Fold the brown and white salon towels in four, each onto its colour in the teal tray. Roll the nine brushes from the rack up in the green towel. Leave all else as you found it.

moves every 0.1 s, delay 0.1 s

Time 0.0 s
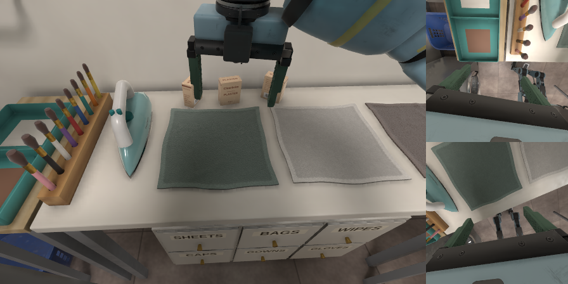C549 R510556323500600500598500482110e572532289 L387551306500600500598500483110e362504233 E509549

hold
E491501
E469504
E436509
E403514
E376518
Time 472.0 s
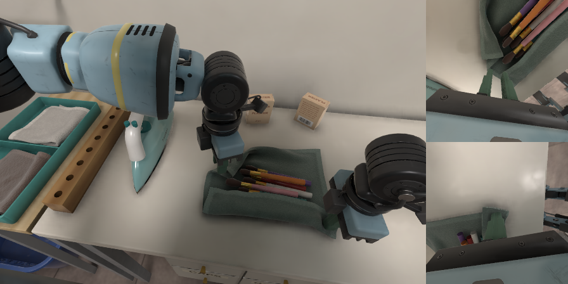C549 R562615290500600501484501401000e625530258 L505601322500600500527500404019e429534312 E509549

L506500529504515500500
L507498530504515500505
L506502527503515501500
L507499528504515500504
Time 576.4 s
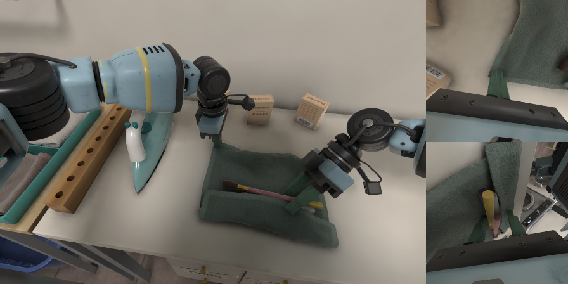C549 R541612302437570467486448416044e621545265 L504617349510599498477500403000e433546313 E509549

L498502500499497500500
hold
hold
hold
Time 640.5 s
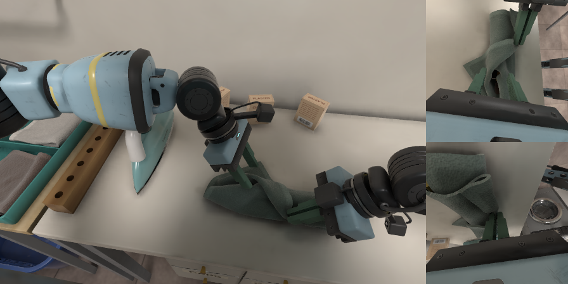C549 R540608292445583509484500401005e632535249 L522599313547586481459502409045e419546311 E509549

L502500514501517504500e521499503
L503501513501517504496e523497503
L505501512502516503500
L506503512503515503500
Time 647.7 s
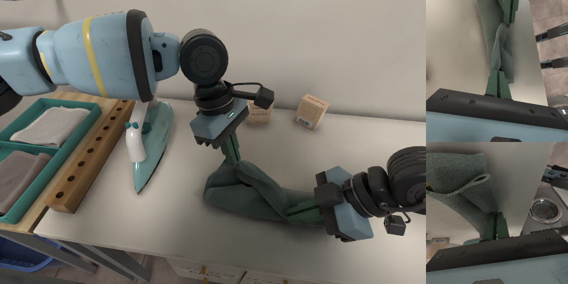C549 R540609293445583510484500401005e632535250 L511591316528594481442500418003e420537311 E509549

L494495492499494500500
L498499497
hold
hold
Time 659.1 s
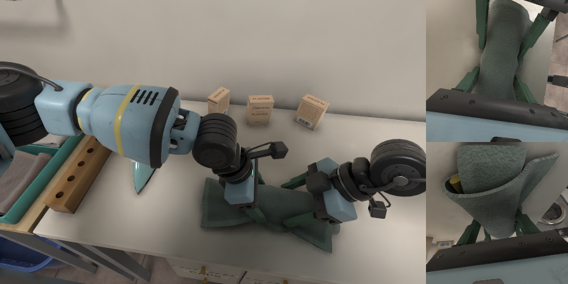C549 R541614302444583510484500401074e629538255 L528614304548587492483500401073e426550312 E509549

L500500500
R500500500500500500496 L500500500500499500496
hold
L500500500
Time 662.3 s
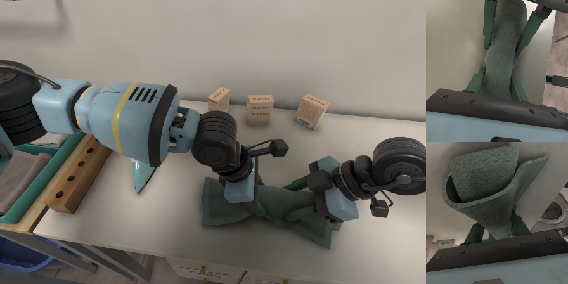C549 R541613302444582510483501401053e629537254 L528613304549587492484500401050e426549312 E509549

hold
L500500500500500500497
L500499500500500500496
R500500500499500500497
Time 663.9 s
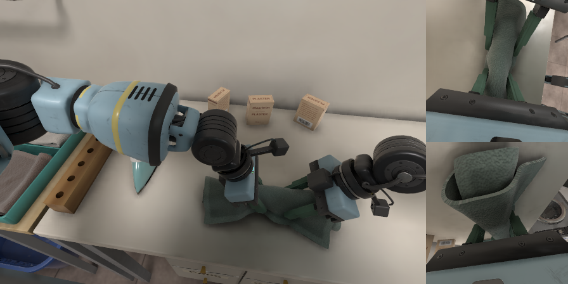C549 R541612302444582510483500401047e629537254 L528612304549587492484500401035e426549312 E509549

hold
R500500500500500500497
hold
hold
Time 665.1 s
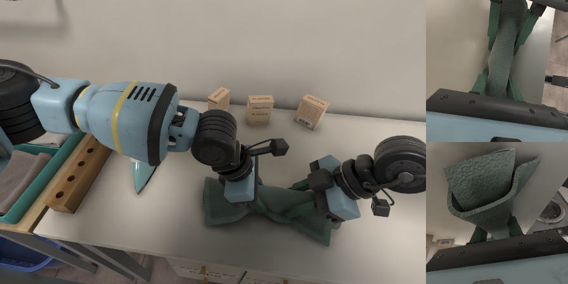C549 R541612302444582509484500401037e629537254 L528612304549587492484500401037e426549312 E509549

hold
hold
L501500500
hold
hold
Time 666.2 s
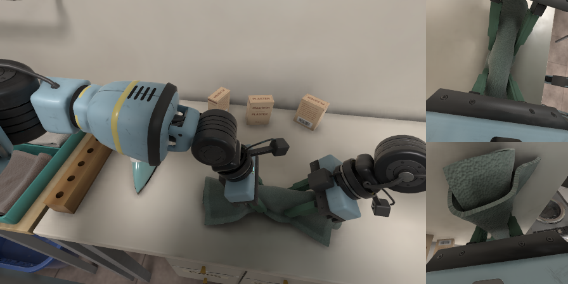C549 R541612302444582509484500401037e629537254 L528612304549587492483500401037e426549312 E509549

hold
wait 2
R500500501 L500498501
R500498502 L500497501
R500497502 L500496502
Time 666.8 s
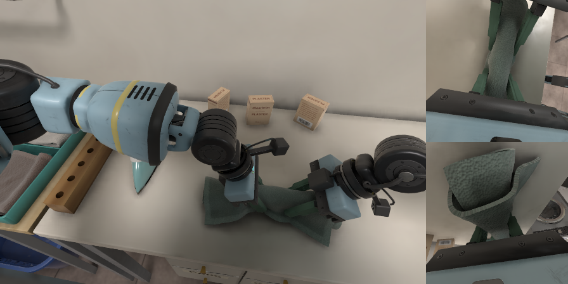C549 R541612302444582509484500401037e629537254 L528612304549587492484500401036e426549312 E509549

R500497501 L501496501
R500497501 L501496501
R500496501 L500496501
R500496501 L500497501
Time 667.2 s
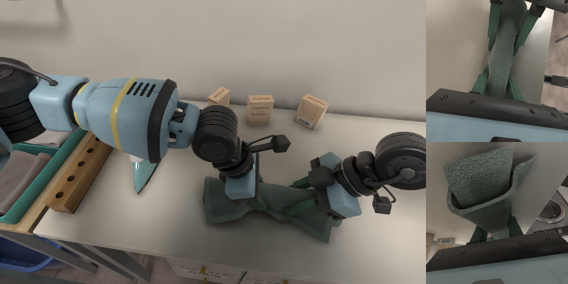C549 R541610302444582509484500401037e629537254 L528610305549587492484500401036e426548312 E509549

R500497501 L500497501
hold
R500499500
hold
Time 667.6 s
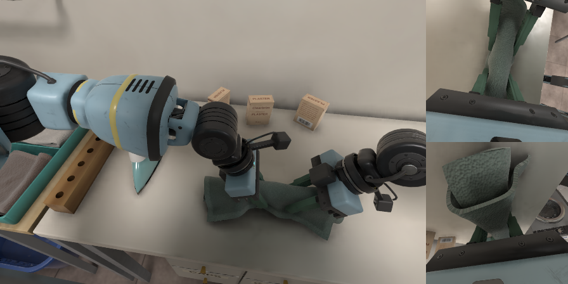C549 R542609303444582509484500401037e629536254 L528609305549587492484500401036e426547312 E509549

hold
hold
hold
hold
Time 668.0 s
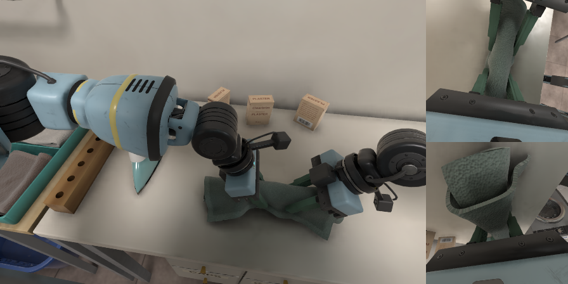C549 R542609303444582509484500401037e629536254 L528609305549587492484500401036e426547312 E509549

hold
hold
hold
R500497502 L500497502
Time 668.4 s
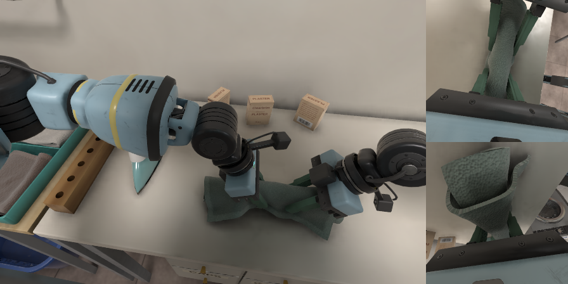C549 R542609303444582509484500401037e629536254 L528609305549587492484500401036e426547312 E509549

R501495504 L501495504
R501494505 L501494505
R501494505 L501494505
R500494506 L501494505
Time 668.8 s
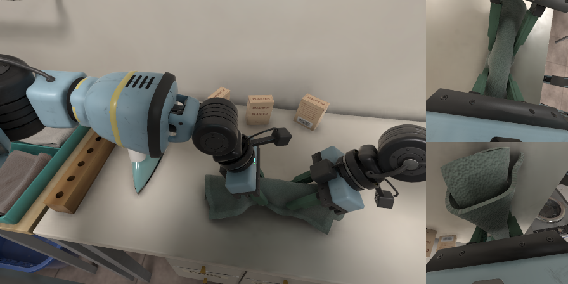C549 R542608304444582509484500401037e629536254 L529607306549587492483500401036e426547312 E509549

R500495506 L501494506
R501495506 L501495506
R501495506 L501495506
R501495506 L501495506
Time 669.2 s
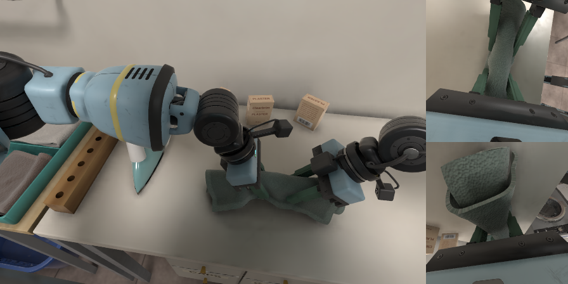C549 R542605307444582509484500401037e629535255 L529605309549587492483500401036e426546312 E509549

R501495506 L501495507
R501495507 L501496507e501495500
R501496507 L501496507
R501496507 L501496507
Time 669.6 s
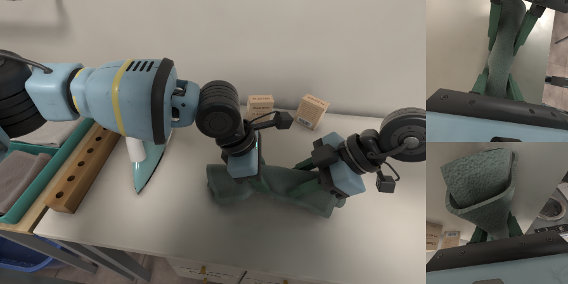C549 R543603310444582509484500401037e628535255 L530603312549587492484500401036e426545312 E509549

R501496507 L501496507
R501496508 L501496508
R501496509 L501496509
R502497509 L501496509
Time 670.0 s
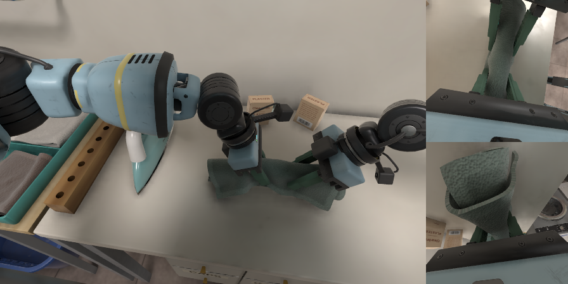C549 R543602313444582509484500401037e627535257 L530602315549587492484500401036e427544312 E509549

R502497509 L501497509
R501497509 L501497509
R501497508 L501497509
R501498505 L501498505
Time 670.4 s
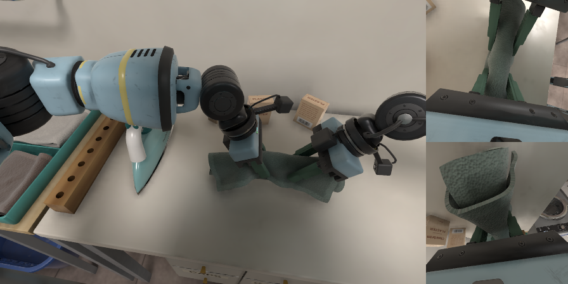C549 R544601317444582509484500401037e626535258 L531600319549587492484500401036e428545312 E509549

hold
hold
hold
hold
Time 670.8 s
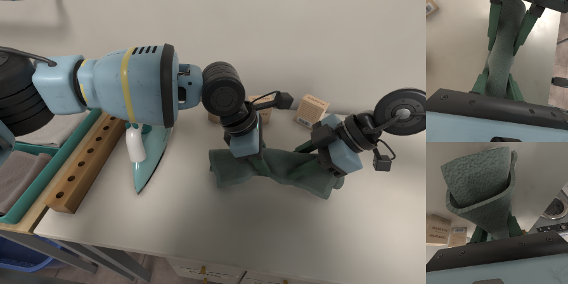C549 R544600318444582509484500401037e626535259 L531600320549587492484500401036e428545312 E509549

hold
hold
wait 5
R500499504503500499500 L501499504502500499500
R501498508506500499500e500495500 L501498508505500499500
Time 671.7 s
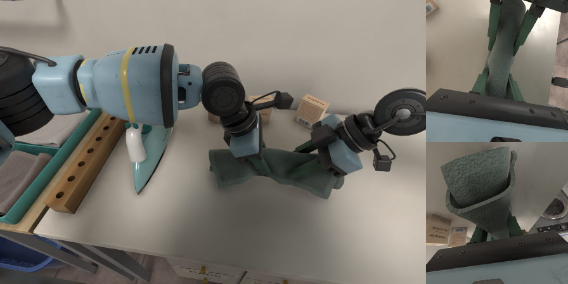C549 R544600318444582510484501401037e626535259 L531600320549587492484500401036e428545312 E509549

R501497509507500499500e499494500 L501497509507500499500
R502497509507500499500 L502497509507500499500
R502497509506500499500 L502497510507499499500
R502497509506500499497 L502497509506499499500
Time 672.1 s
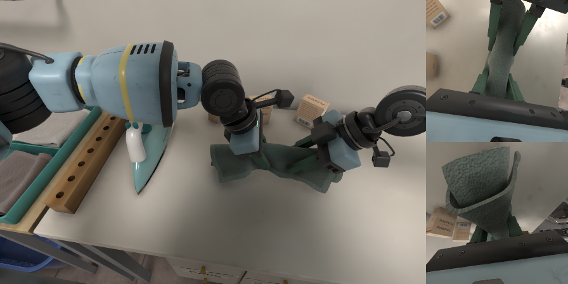C549 R545599322446582518484511402037e626533259 L532599325550586501484510402036e428543312 E509549

R501497509507500499496 L501498509506500499500
R501498509507500499500 L501498509507500499500
R501498509507500499500 L501498509507500499497e500494500
R501498509507500500500 L502498509506500499496e500494500
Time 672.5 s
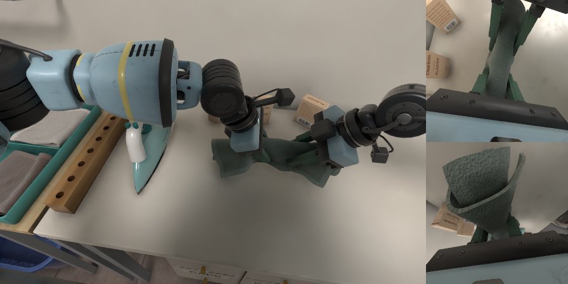C549 R545598326447581526484521403034e626533258 L532598328552585509484520403036e428542312 E509549

R502499508506500500500 L502498508506500499500
R502499508506500499500 L502499508507500499500
R501499509507500499500 L501499508507500498500
R501500509507500499500e498495501 L500499509507500498500
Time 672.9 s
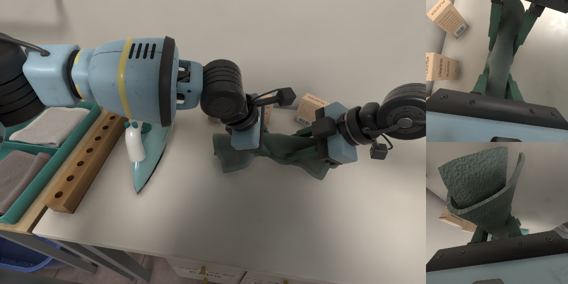C549 R546597330448579534485530406034e626532258 L533597332553583518484530406034e428540312 E509549

R501500508507500499500e498495501 L501499509507500499500
R501498508507500499500e500499500 L501499508507500499500
R502498508507501499500e500499500 L502498508507500499500
R502499508507501499500 L501499508507500499500
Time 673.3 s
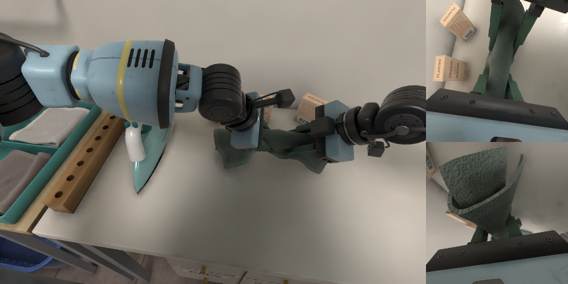C549 R547597334449575542485540410034e625532258 L534597336555580526485540410034e428540312 E509549

R501501507507500499500 L501500507507500499500
R501499508507500499500 L501499508507500498500
R502498508507500499500 L501499508507500498500
R501499507507500499500 L501499507507500499500
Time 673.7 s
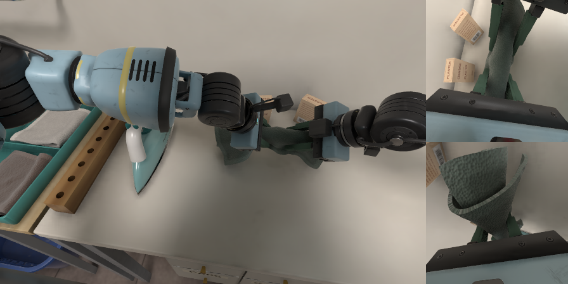C549 R547597337451572550486550414034e625532258 L534597339556575534486549414034e428540312 E509549

R501499507507500499500 L501499507507500499500
R501499507507500499500 L501499507507500499500
R501499504
L500499501
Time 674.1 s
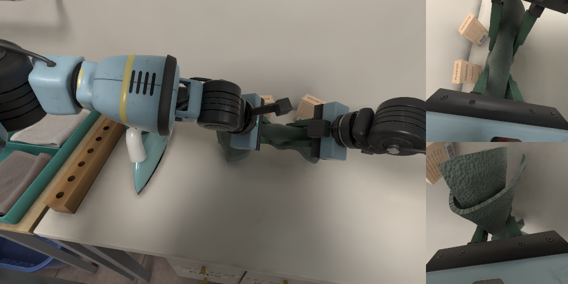C549 R548597340452567556487558420034e626534258 L535597342557571541487558419034e428542312 E509549

hold
hold
R500500500500500500497
R500500500500500500508
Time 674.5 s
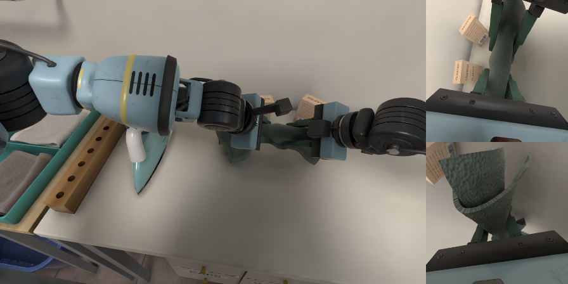C549 R548597340452567557487558420033e626534258 L535597342557571541487558419034e428542312 E509549

hold
hold
hold
hold
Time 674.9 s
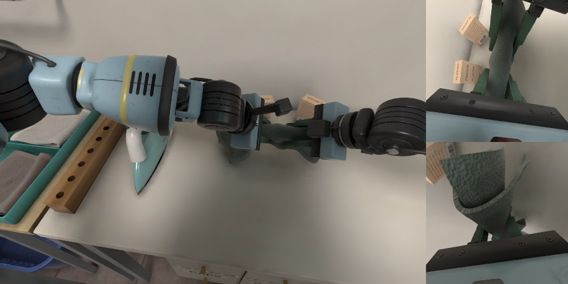C549 R548597340452567557486558420033e626534258 L535597342557571541487558419034e428542312 E509549

hold
hold
hold
hold
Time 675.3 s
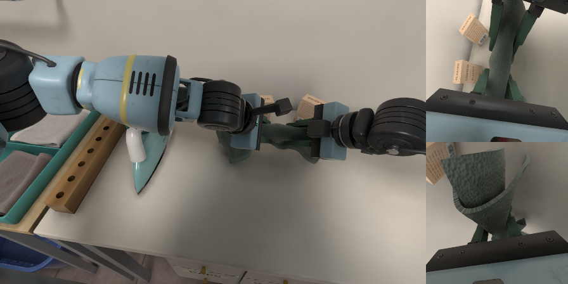C549 R548597340452567557486558420033e626534258 L535597342557571541487558419034e428542312 E509549

hold
hold
hold
R500499500501500500500 L500499500501500500500
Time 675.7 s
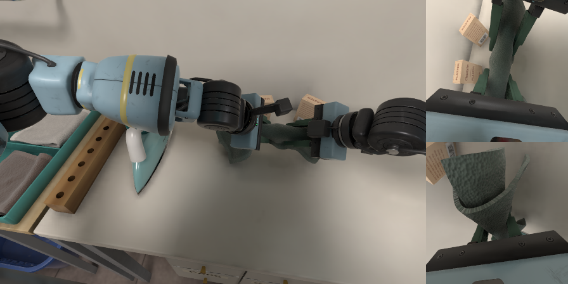C549 R548597340452567557487558420033e626534258 L535597342557571541487558419034e428542312 E509549

R500498501503500499500 L500498501503500499500
R500497501506500499500e502502497 L500497501506500499500
R500496501507500499500e504505496 L500496501507500499500e499500500
R500495500507500499500e505509495 L500495501507500499500
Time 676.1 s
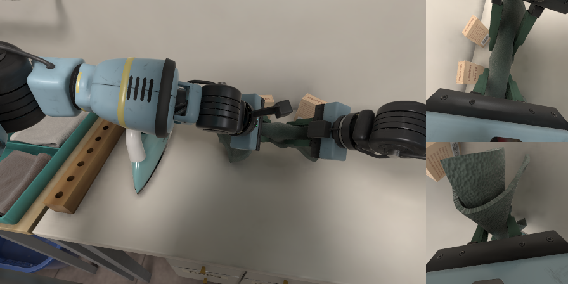C549 R548596340453564560487563423033e626534258 L535596343558568545487562423034e428542312 E509549

R501494501507500499500 L500494502508500499500
R500497500507500499500 L500497500507500499500
R501494502508500499500 L500494502507499498500
R500496501508500499500 L500496501507500499500
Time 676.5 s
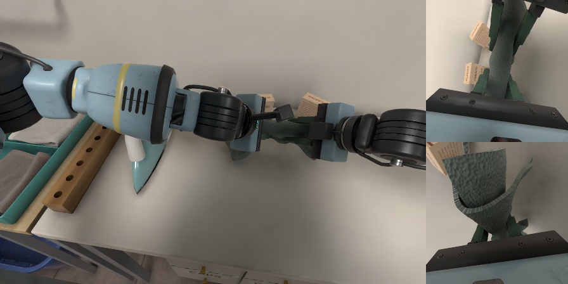C549 R548593341454558567488571430033e628538255 L535593343559561552489571430034e427543312 E509549

R500496501507500499500 L500496501508500499500
R500495501507500499500 L500496501508500499500
R500495501507500499500 L500496501507500499500e500502500
R500495501507500499500 L500495501506500499500e500501500
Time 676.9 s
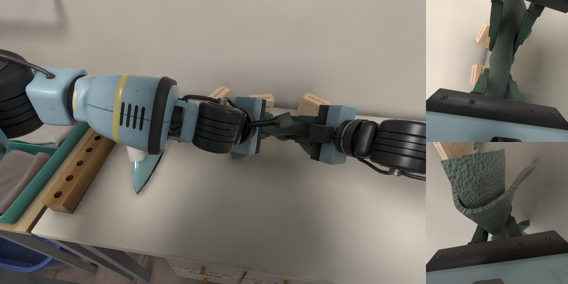C549 R548591341455551573490578439033e630543254 L535591344560554559490578439034e426545312 E509549

R500497500505500499500 L500497500504500499500e500502499
R500499500 L500499500
hold
hold
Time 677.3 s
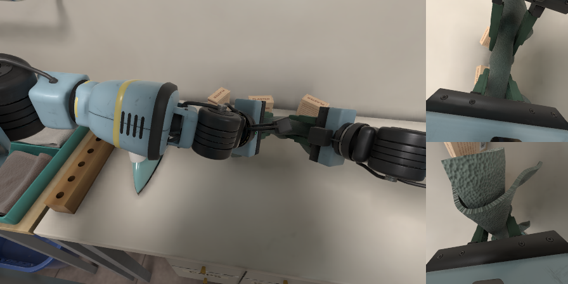C549 R548591342455548576491582443033e630547253 L535591344561551561491581442034e426547312 E509549

hold
hold
hold
hold
